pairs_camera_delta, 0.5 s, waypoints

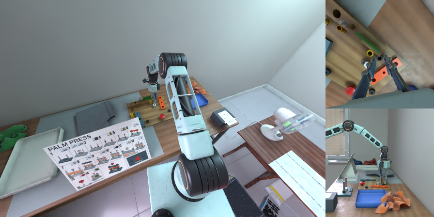R -70 -82 953, 0 63 78, 22 -76 61, 30. Base. Camera 736, 0 -63 -78

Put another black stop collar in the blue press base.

position x=+0 y=+8 z=+11 rotation rx=+0.1 ry=+0.0 rz=+0.0
